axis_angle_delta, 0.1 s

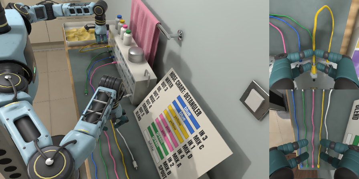R 363 -261 907, 0 0 -100, 100 0 0, 24, tips 19 -20 109, 19 20 109, -19 20 109, -19 -20 109. L 469 346 899, 0 0 -100, 3 100 0, 0, tips 19 7 110, 19 -8 110, -19 -13 109, -19 12 109. Base. Camera 224 -723 1590, 31 65 -69, 93 -34 10

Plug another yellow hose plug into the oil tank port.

right thumb: 0.0 0.0 0.0; index: 0.0 0.1 -0.1; middle: 0.0 0.0 0.0; ring: 0.0 -0.1 -0.1
left position: 0.9 0.0 0.0; rotation: 0.27 -0.96 -0.08 0.2; thumb: 0.0 -0.3 -0.2; index: 0.0 0.5 -0.3; middle: 0.0 0.4 -0.2; ring: 0.0 -0.3 -0.3
base: 0.0 0.0 0.0
